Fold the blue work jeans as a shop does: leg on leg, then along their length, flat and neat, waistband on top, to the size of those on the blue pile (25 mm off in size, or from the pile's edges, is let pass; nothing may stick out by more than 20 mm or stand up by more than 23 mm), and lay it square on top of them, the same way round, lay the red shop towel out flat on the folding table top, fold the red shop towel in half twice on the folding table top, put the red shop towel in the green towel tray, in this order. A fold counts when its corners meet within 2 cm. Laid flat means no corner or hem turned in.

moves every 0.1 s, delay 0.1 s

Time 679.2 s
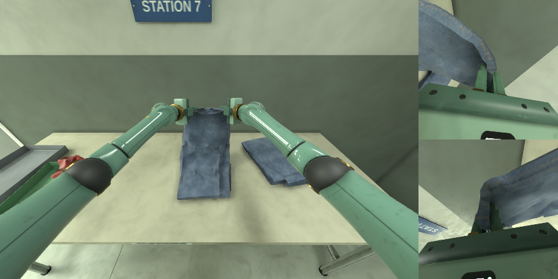C536 R516575414452531582501594465009e572566304 L484574415547529583500406533008e430567302 E500537

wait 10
R500505489 L499504489
R499512478 L500509479
R498515473 L500512473
R498514473500500501500 L500512473499500499500
R498515473499499501500 L499514474
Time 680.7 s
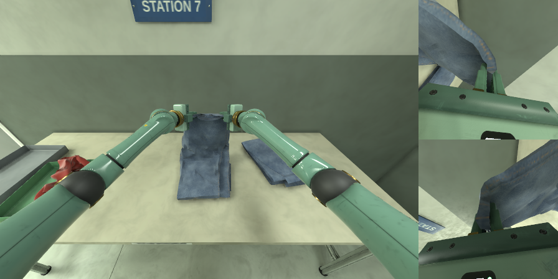C536 R515581405452531582501594465009e579576299 L484579405547530583500406534008e423576297 E500537

R499515474 L499515474499501500500
R501515476498500500500 L500516474498501500500
R501517477 L500516475498500500500
R501519477498500500500 L500517476
R500519476 L500517476499500500500
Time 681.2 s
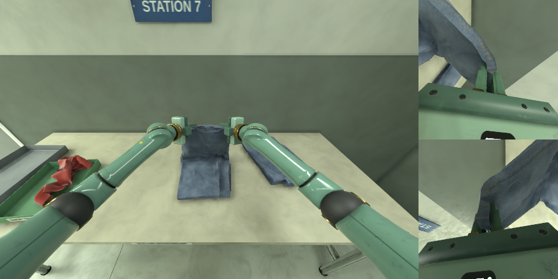C536 R515591392452533581501593462009e585586291 L484588392547532582500407536008e418586288 E500537

R500518476499500500500 L501518476498500500500e495519484
R500518476498500500500 L501519476498500500500
R499518477 L501520477498500500500
R499519478498500500500 L500519478
R500520478 L500518478499500500500
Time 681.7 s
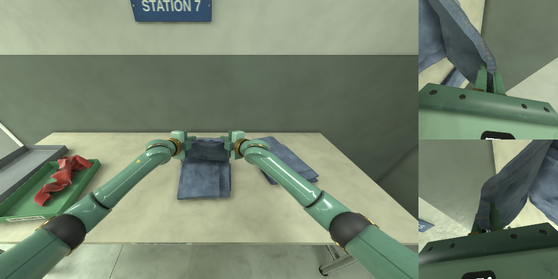C536 R515600380452536580501591460009e588594283 L484598380547535581500408539008e415595279 E500537

R501521478498500500500 L500518478498500499500
R501521477 L500519479
R501521478499500500500 L500519479498500500500
R501521479498500500500e501514480 L499521479
R501521480 L499522480499500500500
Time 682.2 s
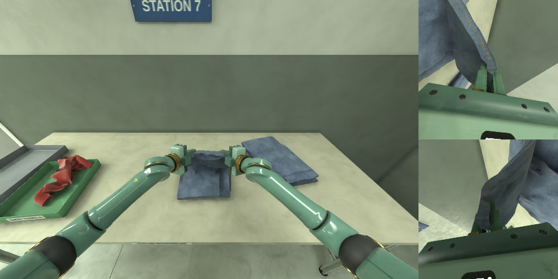C536 R516612369452538579501590457009e590602272 L484608369547537580500409542008e413602270 E500537

R501521480498500500500 L499522480498500500500
R501521480 L500521480
R501523480499500500500 L500522480498500500500
R500524481498500500500 L500522481
R500524481 L500524481498500500500
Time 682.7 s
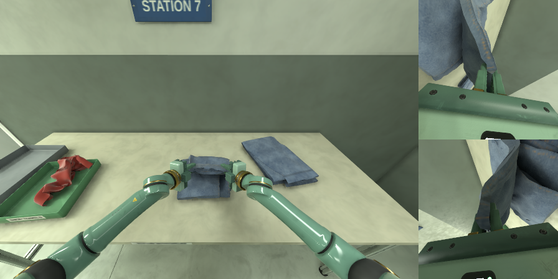C536 R516624358452540578500589454009e591607263 L485621359547539579500411545008e412607260 E500537

R501522482498500499500 L500524482
R501514488 L500515488
hold
R500500500
hold
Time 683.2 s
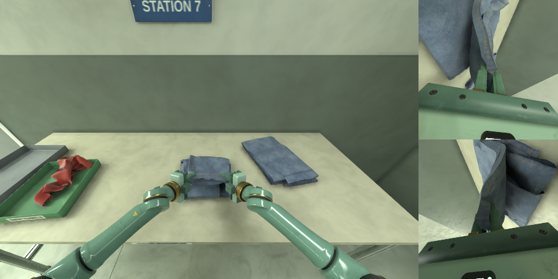C536 R516630353452542577501588453009e591609258 L485627354547540578500411546008e412609255 E500537

hold
hold
R500506495496500500500 L500507495495500500500
R500514490491500500500 L501515491491500500500
R500517488489500500500 L501519490490501500500
R500516489489500500500 L501519491489501500500e500499503
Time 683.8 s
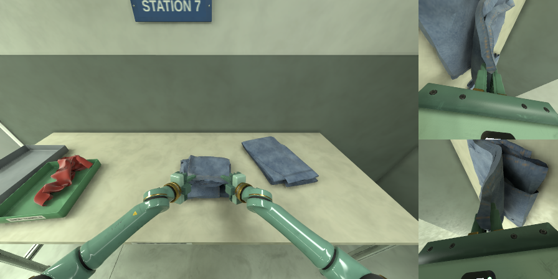C536 R516634351452548573501584446009e592609258 L485632352547547575500415553008e411608256 E500537

R499515492489500500500 L500519493489500500500
R499515493488500500500 L500518493488500500500
R499515494486500500500 L500517494486500500500
R499516494485500500500 L500517495485500500500
R499517495485500500500 L500517495484500500500
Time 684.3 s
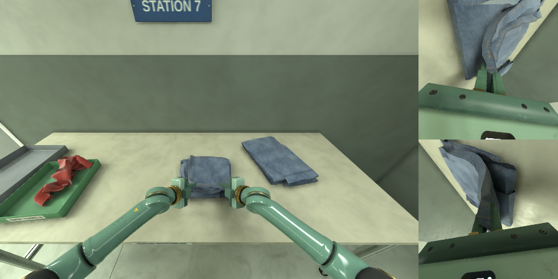C536 R516642347452563561501570428007e592607263 L485642349548562562499429571007e411607260 E500537

R499517496485500500500 L501516495485501500500
R500511497490500500500 L501509498490500500500
R500503499 L500503499
hold
hold
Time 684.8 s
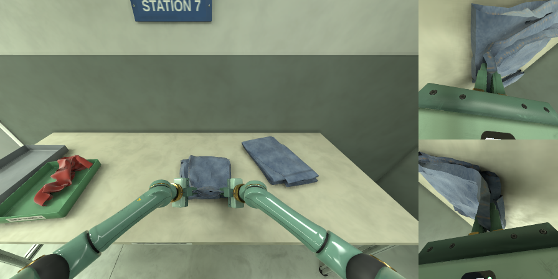C536 R516648346452572550501557418007e591605266 L485647348548572551499442582008e412605264 E500537

hold
hold
R500500501 L500501501
R499501502 L500501502
hold
hold
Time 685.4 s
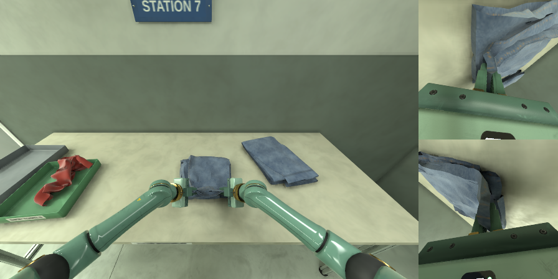C536 R515648347452572550501557418007e591605267 L485648348548571551499442582008e412605264 E500537

hold
L500500500500500501508
hold
hold
hold
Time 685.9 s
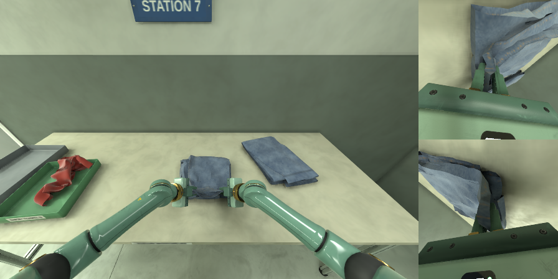C536 R515648347452572550501557418007e591605266 L485648348547572551500442582016e412605264 E500537

L500500500500500500506
hold
L500499500500500500507
hold
hold
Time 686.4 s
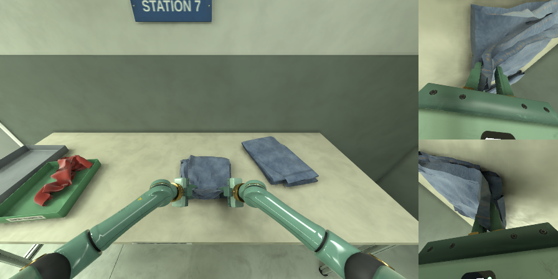C536 R515648347452572550501557418007e591605267 L485648348547572551500442582029e412605264 E500537

hold
hold
L500500499
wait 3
R500499500495500500500 L501498500496501498500
R500498500491500500500 L502496501491502496500
R500497501489499500500 L502496502490503495500
R499497502489499500500 L503496501490503495500
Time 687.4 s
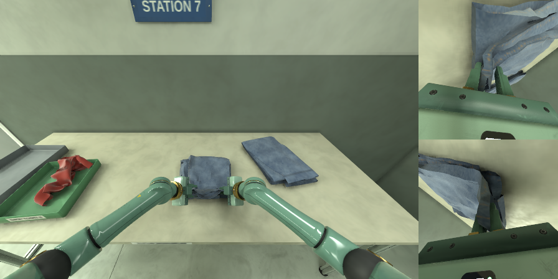C536 R515648347452576544501550413007e590603270 L486647349551574544499449586029e412603268 E500537

R500497501489500500500 L503496500489503495500
R500498500489500500500 L503495501489502495500
R500498500490500499500 L503496502490502496500
R500498501490500499500 L503496502490502496500
R500497501489500500500 L502496501490502495500
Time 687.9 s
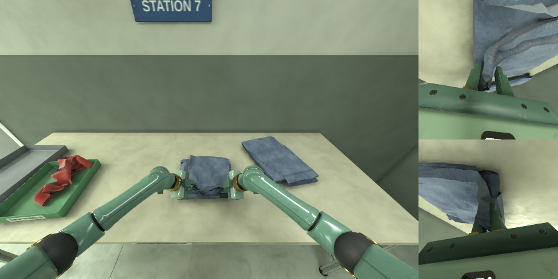C536 R515647347453584528502533406007e588599277 L487645350559576528499466594029e414598275 E500537

R501497501489500500500 L502496501490501495500
R501498501490500500500 L502497501490501495500
R500498501490500500500 L502497502490501495500
R499498501489500500500 L502497501490501495500
R499498501489500500500 L502496501490501495500
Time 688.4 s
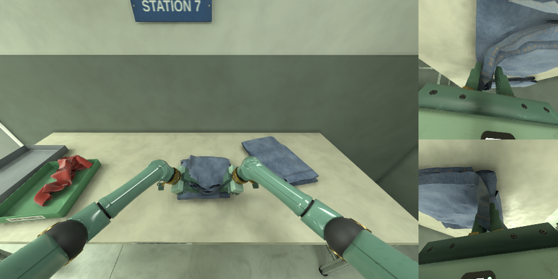C536 R515646348453587512501514401007e583595284 L488644351567573512499484599029e417596280 E500537

R499498501490500500500 L502497501490501495500
R500498501491500500500 L503497502490501495500
R500498500494500500500 L502498501
L501498500498500499500
hold
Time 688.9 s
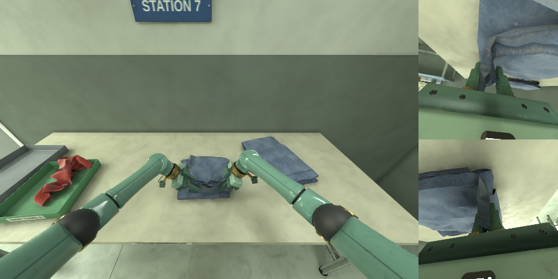C536 R515645349453588499501499400007e579592288 L489643352572569501500499600029e421594284 E500537

hold
R500500500
hold
hold
hold
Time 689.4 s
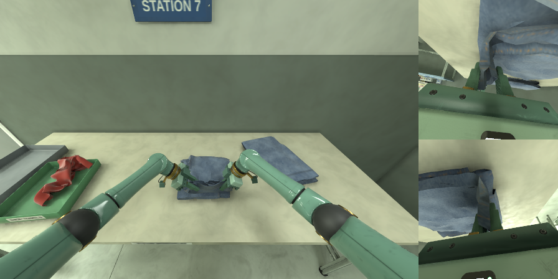C536 R515645349453588499501499400007e579592288 L489643352572569501500499600029e421594284 E500537

L502502500500500501500
L503504501500500502497
L504504501500500502509
L503504501500499502500
L504504501501499502500
L504503501501500502497
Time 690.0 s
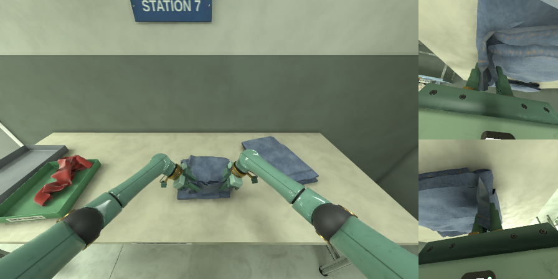C536 R515645349453588499501499400007e579592288 L491645352570571501499500600028e424594285 E500537

L504503500500500502500
L504503500500500502500
L502503500
L501501500
hold
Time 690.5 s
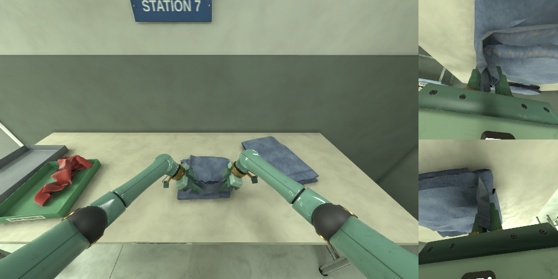C536 R515645349453588499501499400007e579592288 L492647353568573501499499600025e425593285 E500537

L500499500500500500505
L500499499500500500503
L498497499500500498500
L495495498500499496500
L494493497501499495500
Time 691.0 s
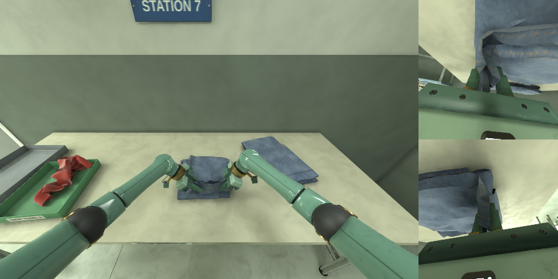C536 R515645349453588499501499400007e579592288 L492646353569572501499499600028e424594285 E500537

L494492497501500495500
L494492498500500496500
L494492499500500496500
L493493499500500497505
L493494498
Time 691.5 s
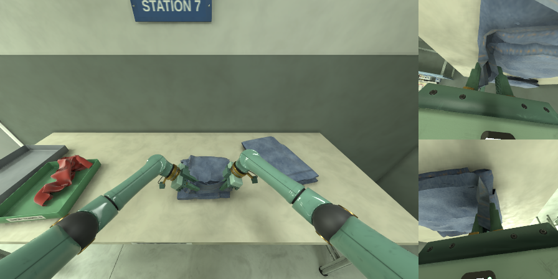C536 R515645349453588499501499400007e579592288 L488642352575566502498498600030e420595282 E500537

L494494498500500500497
L494494499
L493493500
L493492500
L493493500
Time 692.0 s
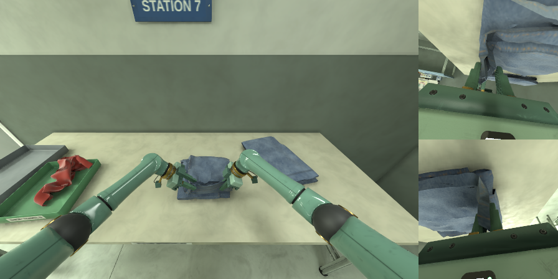C536 R515645349453588499501499400007e579592288 L485639351575566503498498600030e416594281 E500537

L494494499
L497496499
hold
hold
L501499499500501498503
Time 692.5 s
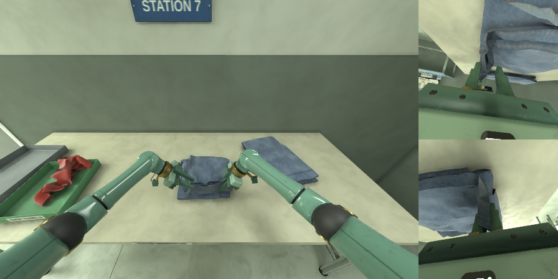C536 R515645349453588499501499400007e579592288 L483637351575566502498498600030e415593281 E500537

L501499497499501496496
L502500496499500494500
L503500496500500495500
L502500497500500497500
hold
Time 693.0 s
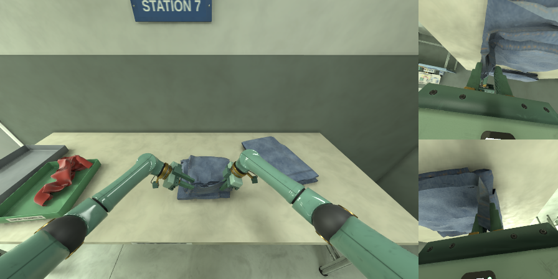C536 R515645349453588499501499400007e579592288 L484637350580560501499499600026e415595280 E500537

hold
L500499500500500500491
hold
hold
hold
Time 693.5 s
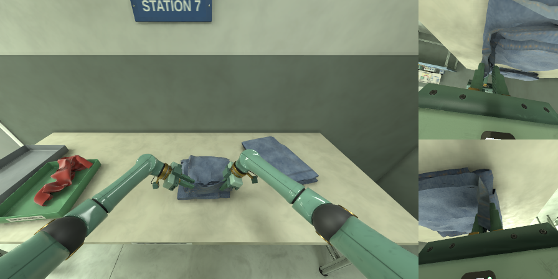C536 R515645349453588499501499400007e579592288 L484637350580560501499499600017e415595280 E500537

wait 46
L500500499500500500492
hold
hold
hold
L500499500500500500495
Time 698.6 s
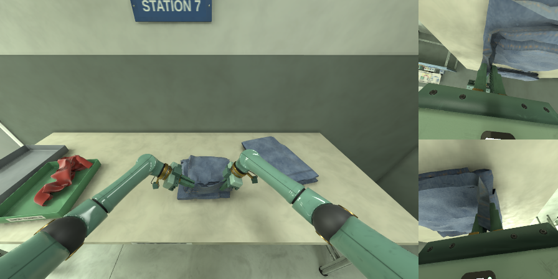C536 R515645349453588499501499400007e579592288 L484637350580560501499500600008e415595280 E500537

hold
hold
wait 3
L501500496
L501500492
L500500491
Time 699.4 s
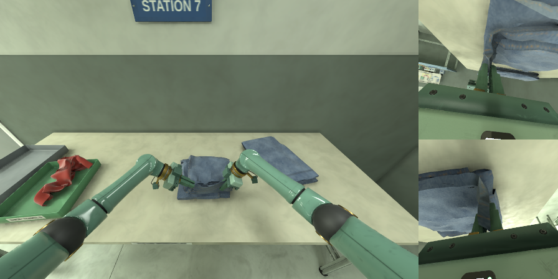C536 R515645349453588499501499400007e579592288 L484637348580560501499499600005e414595279 E500537

L499501491
L500501492
L501501492
L501501492
L500500493
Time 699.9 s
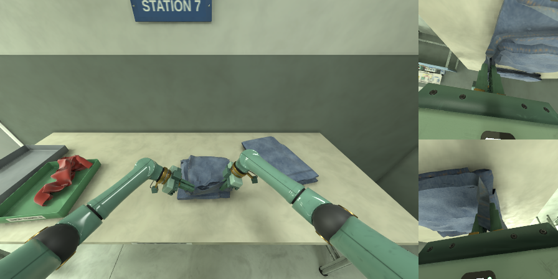C536 R515645349453588499501499400007e579592288 L484638344580560501499499600005e412597275 E500537

hold
L500500498
hold
hold
L500499499500501500514
L500499498
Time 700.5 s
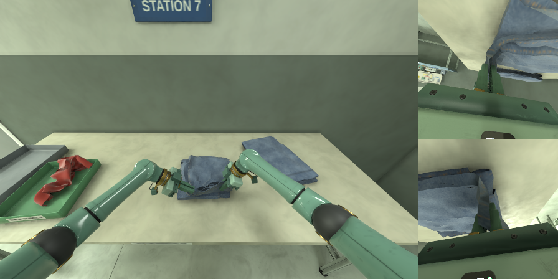C536 R515645349453588499501499400007e579592288 L484638343580560501499499600005e411597275 E500537

L500499497500500500500
L499499497500499499497
L499498498500500497500
L499498499501500494500
L499498498501500492500
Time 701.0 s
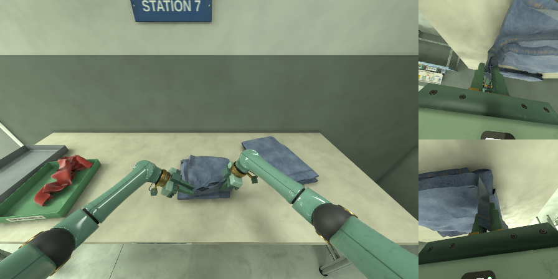C536 R515645349453588499501499400007e579592288 L484637342582557501499499600016e411598273 E500537

L498497497500500492500
L499497498500500492500
L500497499500500493505
L500499499500500496500
L500499499500500498497
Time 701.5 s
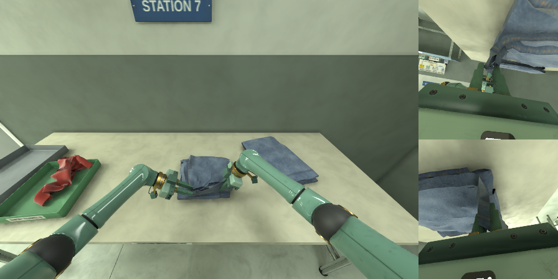C536 R515645349453588499501499400007e579592288 L483636341589546502499499600021e411600271 E500537

hold
L500499500
hold
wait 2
L501500497500500500494
L502500495500500500491
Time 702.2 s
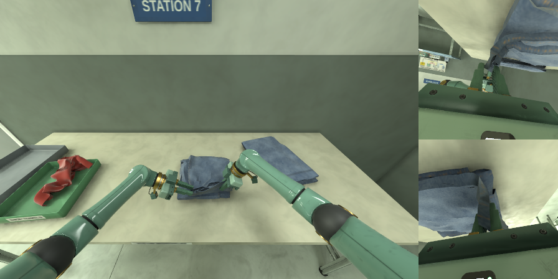C536 R515645349453588499501499400007e579592288 L483636341589545502499499600018e411600271 E500537

L502500495500500500496
L502499496
hold
hold
hold
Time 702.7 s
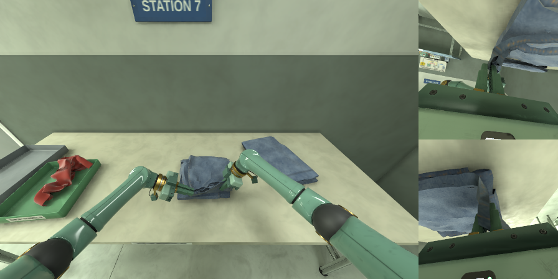C536 R515645349453588499501499400007e579592288 L484636340589545502499499600006e411601270 E500537

L501500499500500500495
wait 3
L500499499
hold
hold
L500500499
hold
L499500499
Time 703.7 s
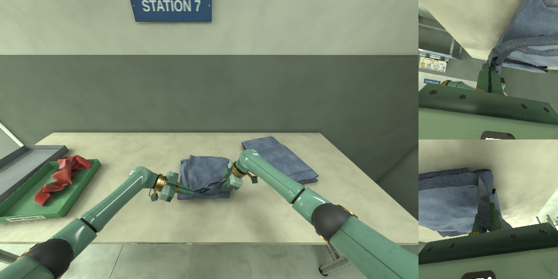C536 R515645349453588499501499400007e579592288 L484637339589545501499499600003e411601269 E500537

L499500498
L500500496
L500500495
L500500495
L501501495
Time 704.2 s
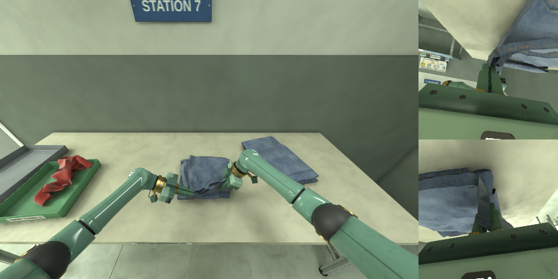C536 R515645349453588499501499400007e579592288 L484637338589545502499499600003e410601268 E500537

L501501496
L500500497
hold
hold
L500500499
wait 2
